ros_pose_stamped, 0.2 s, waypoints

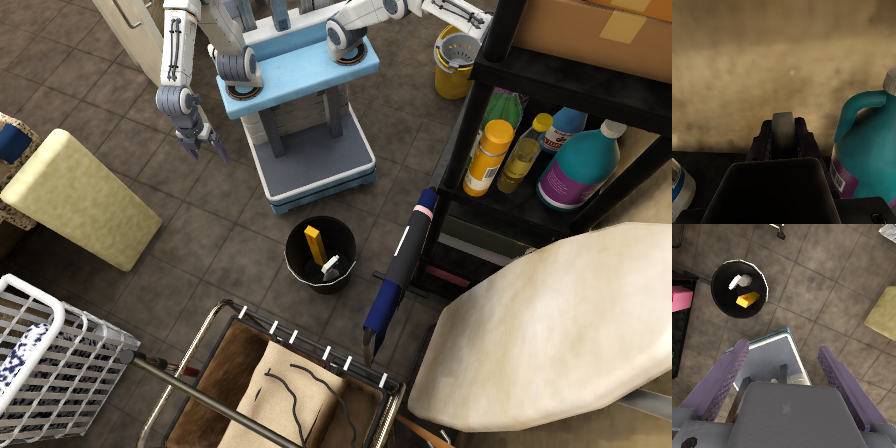R 585 -341 993, 0 0 -100, -45 -89 0, 80. L 897 566 1217, 58 76 -31, 79 -61 -1, 24. Camera 1366 -156 2014, -40 7 -91, 33 94 -8
right_pose: {position: {x: 0.5855, y: -0.3410, z: 0.9930}, orientation: {x: -0.972, y: 0.234, z: 0.001, w: 0.001}}
right_gripper: {position: 0.0800}
left_pose: {position: {x: 0.8974, y: 0.5659, z: 1.2170}, orientation: {x: -0.726, y: -0.357, z: -0.525, w: 0.263}}
left_gripper: {position: 0.0238}

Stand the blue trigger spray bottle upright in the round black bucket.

right_pose: {position: {x: 0.5856, y: -0.3410, z: 0.9930}, orientation: {x: -0.972, y: 0.234, z: 0.001, w: 0.001}}
left_pose: {position: {x: 0.8963, y: 0.5651, z: 1.2218}, orientation: {x: -0.727, y: -0.357, z: -0.525, w: 0.261}}
left_gripper: {position: 0.0000}
